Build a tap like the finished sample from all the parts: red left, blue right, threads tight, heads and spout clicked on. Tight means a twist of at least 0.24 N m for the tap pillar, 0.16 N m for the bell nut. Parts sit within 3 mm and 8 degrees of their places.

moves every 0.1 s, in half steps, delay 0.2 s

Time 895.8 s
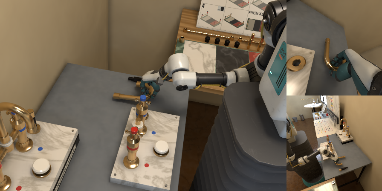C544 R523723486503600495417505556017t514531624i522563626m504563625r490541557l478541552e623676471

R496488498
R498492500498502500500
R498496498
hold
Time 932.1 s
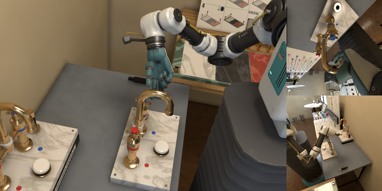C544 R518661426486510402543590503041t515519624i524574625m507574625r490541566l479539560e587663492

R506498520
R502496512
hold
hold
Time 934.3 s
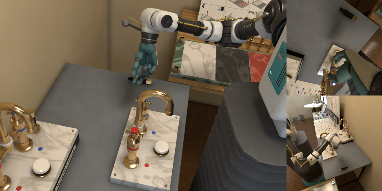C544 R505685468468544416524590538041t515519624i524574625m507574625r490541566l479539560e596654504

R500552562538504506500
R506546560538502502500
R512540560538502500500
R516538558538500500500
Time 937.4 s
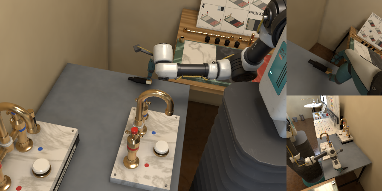C544 R524719517483598503518501598041t515519624i524574625m507574625r490541566l479539560e608674480

Rt500476497i494522496m501480456
Rt500485497i495512497m501492471
hold
Ri498501500m500500496
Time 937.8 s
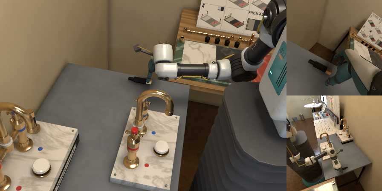C544 R524719517483598503518501598059t515499626i520598626m505547596r490541566l479539560e608674480

hold
hold
R500498498t500511502i500488502
R500502498t500511501i500488501
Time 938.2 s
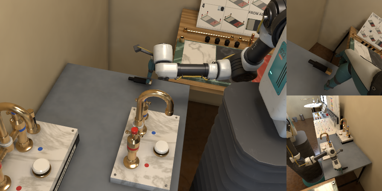C544 R524719517483598503518501598072t515488623i515606624m506544575r490541566l479539560e608674480

R502510498t500514501i500488501
R504516496t500511500
R504522496t500511500i500492499
R504524496t500512500i500491500
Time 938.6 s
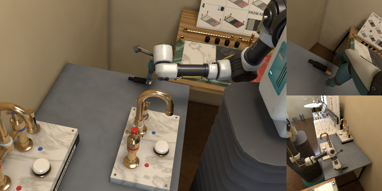C544 R524720517483598503518501598056t515498625i515593627m506544574r490541566l479539560e608674479

R500526496t500511500i500490500
R498526496t500510500i500489500
R498524496t500506499i500492499m500500499r500500499l500500499
R500520498t500501500i500496500m501500500r500499500l501500500
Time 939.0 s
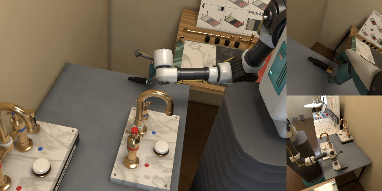C544 R525725517483598502518501598037t515511625i515583626m506544574r490541566l479539560e609675477

R500514498t500499500i500497500m501500500
R500508498t501512498i501485497m500500498r500500499l500500499
Rt500502500i500499500m499500500r500500501l499500500
Ri500503500
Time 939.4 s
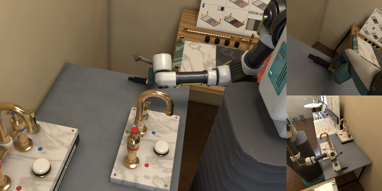C544 R525730517483598502518501598026t515518624i515575625m507544574r490540566l479539559e608676475

Rr500500501l500500501
Rm500500501
hold
Rt500499500
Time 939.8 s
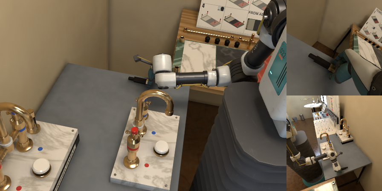C544 R525731517483598503518501598023t515521624i516573625m506544574r490540566l478539559e608676475

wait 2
Rt500505500i499496500
hold
Rt500505500i500496500
Rt500504500i500495500
Rt500504500
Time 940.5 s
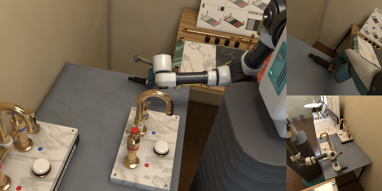C544 R525731517483598503518501598019t515523624i515571625m506543574r490540566l478539560e608676475

Rt500504500i500495500
Rt500504500i500495500
Rt500499500i500498500
Rt500504499i500496499m500500499r500500499l500500499
Rt501509498i501492498m500500497r500500497l501500498
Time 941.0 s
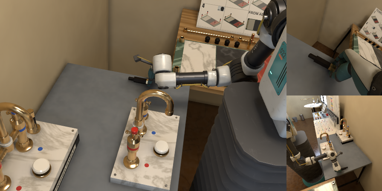C544 R525730517483598503518501598013t515527625i515567626m506543574r490540566l478539560e608676475

Rt501513497i501489497l501500497
Rm500500497r500500497
Rt501512497i502489497m500500497r500500497l501500497
Rm500500497r500500497
R500492500m500500497r500500497l501500498
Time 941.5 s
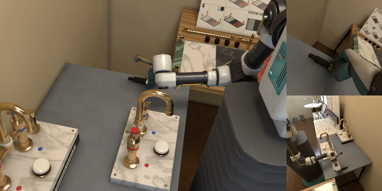C544 R525731517483598503518501598011t515528624i515565625m506544571r490540563l479539557e608676475

R498488500m500500497r500500497l500500498
R496482500
R496480498m500500497r500501497l500500498
R496474500
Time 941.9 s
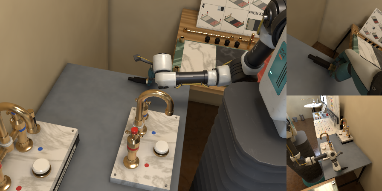C544 R524730517483598503518501598011t515528624i516565625m506544568r490540560l480539554e608676475

R494470500m500500497l500501499
R488466500
R484466500t501511497i501490497m500501498r500501499l500501499
R484468502
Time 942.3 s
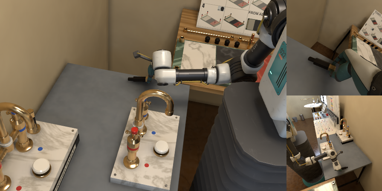C544 R524726517483598503518501598009t515530624i516564625m506544565r490541557l479539552e607675477

R486472500
R490478500t502511497r499501499l500501499
R492484498
R494488498
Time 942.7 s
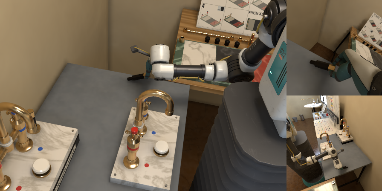C544 R521720518483598503518501598010t515530624i516564625m506545563r490541557l479540552e605674478

hold
hold
hold
hold
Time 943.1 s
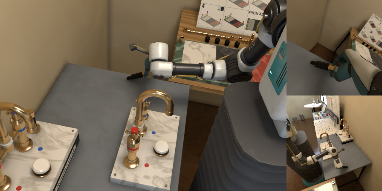C544 R520718518483598502518501598009t515530624i516564625m506545563r490542556l478541551e604674478

R500496500t502509498i501492498r500501500l500501500
R498494500t502508498i501493498
R492490500t501507499i500494499
R488486500t501506499m500500501
R484482502i500495499r500500501l501499501
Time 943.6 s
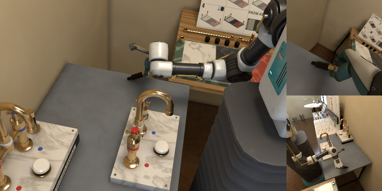C544 R519718518483598502518501598010t516530624i516564625m506545563r490543556l478542551e603674479

R482480502
R478480502m500500502
R478482502t500505499r500500501l500500501
R476480502
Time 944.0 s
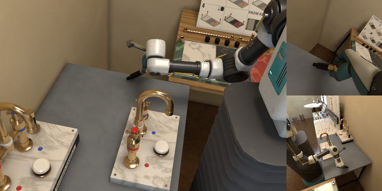C544 R516715519483598502518501598010t516530624i515565625m506545563r490543557l478541552e600674479

R478480502m500500501
R478480502
R480484502m500500501r500499501
R484488500l501499501
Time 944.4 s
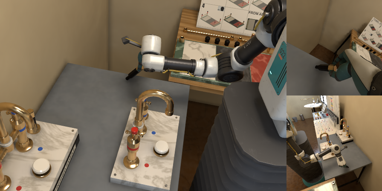C544 R512712519483599502518501598010t515530624i515565625m506544565r490543558l478541552e595673478

R490494500
hold
R498496498
hold
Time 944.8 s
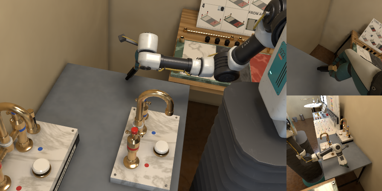C544 R509710520483599503518501598010t515530624i515565625m506544565r490542559l479540553e592673478

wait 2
R498496498
R494494500
R488492502
R482490504
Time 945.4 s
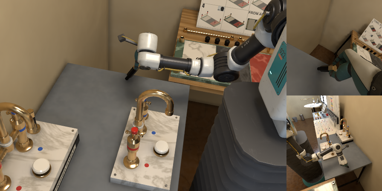C544 R508710520483598503518501598010t515530624i515565625m506544565r490542559l479540553e591673478

R478490504
R478492502
R476494502
R478494504
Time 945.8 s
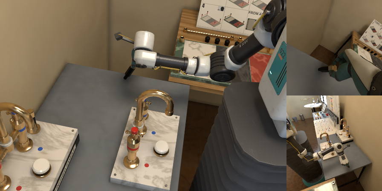C544 R504709521483598502518501598010t515530624i515565625m506544565r490542559l479540553e588672477

R478494504
R480494504
R482494502
R488496502
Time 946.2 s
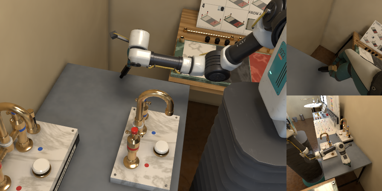C544 R500709522483599502518501598010t515530624i515565625m506544565r490542559l479540553e582671476

R492496500
R496496498
hold
hold
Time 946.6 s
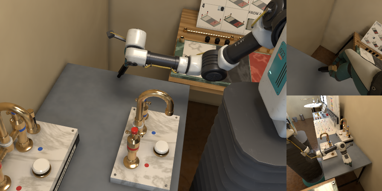C544 R497709523483599502518501598010t515530624i515565625m506544565r490542559l479540553e579671475

hold
hold
hold
hold
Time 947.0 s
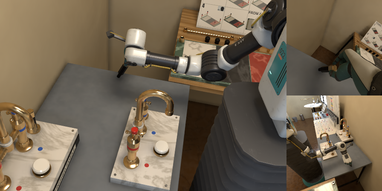C544 R497709523483598503518501598010t515530624i515565625m506544565r490542559l479540553e579671475

hold
hold
R504496498
Rt499505499i501495499
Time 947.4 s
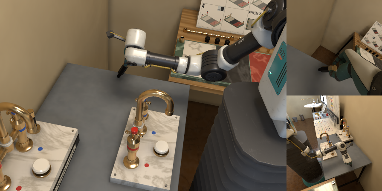C544 R497709523483598503518501598010t515530624i515565625m506544565r490542559l479540553e579671475

hold
hold
R502492498502498502500
R502490496502494506500
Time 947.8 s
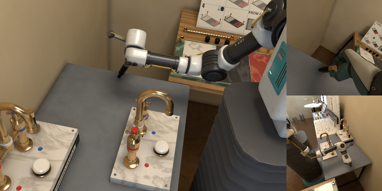C544 R497709523483598503518501598010t514530624i515565625m506544565r490542559l479540553e579671475

R504484494502490510500
R508478494500486516500
R512472492500484520500
R514470488502480524500t502505499
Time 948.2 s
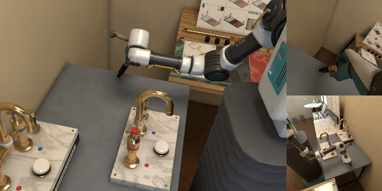C544 R497707522478598503513500599010t514530624i515565625m506544566r490542559l479540553e582671476

R514472484502478524500
R512474482500476522500
R510476478498474518500
R510480474498472514500
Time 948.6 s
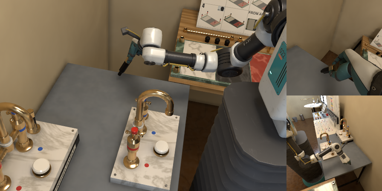C544 R499702520465594500502500600010t515530625i515565625m506544566r490542559l479540553e595671483

R510484472498470512500
R510486472498470510500
R510484470496470510500
R510482470496468510500
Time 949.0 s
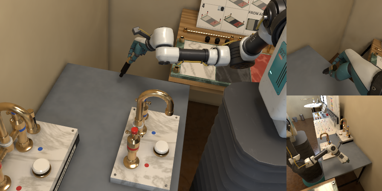C544 R501698515455589490480501598010t515530625i515565625m506544566r490542559l479540553e607667490

R508484472496468510500t501506498i501493498
R508486472498468508500
R508488470498470506500
R508490468498468504500
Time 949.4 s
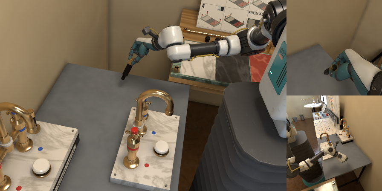C544 R503696509453586479460501592009t515530624i515564625m506544566r490542559l479540553e616658500

R508492468500468502500
R506494470502468500500
R506494470502468498500
R504492470502468498500
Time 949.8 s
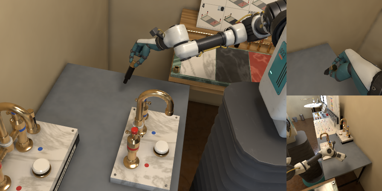C544 R505694504456584470443500582009t515530624i516564625m506544566r490542559l479540553e620647509

R502492468502468498500
R502494468502468498500
R502494468502468498500
R502494468502468498500
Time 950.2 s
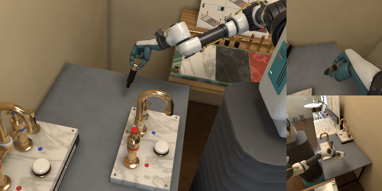C544 R506694497466586461425500566009t515530624i516564625m506544566r490542559l479540553e620638515

R504494470500472498500
R504494474500476498500
R502494480502482498500
R500496486502488500500
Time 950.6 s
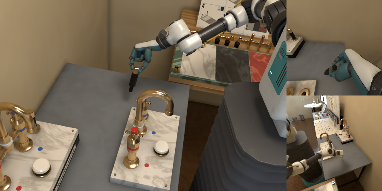C544 R508693491475586456413500550009t515530624i516564625m506544566r490542559l479540553e617631518

R498496490500494500500
hold
hold
hold
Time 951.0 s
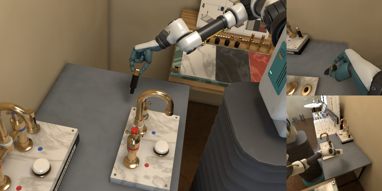C544 R508692489479587455410500543009t515530624i516564625m506544566r490542559l479540553e616628519

hold
hold
R500498496502496500500
R502498492504494500500
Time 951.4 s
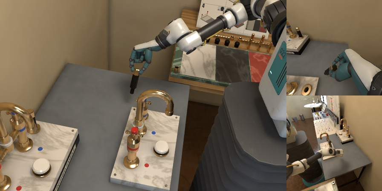C544 R508692489479587455410500543009t515530624i516564625m506544566r490542559l479540553e616629519

R502496484506488500500
R504496478508484500500
R504496472510478500500
R506496468512474498500
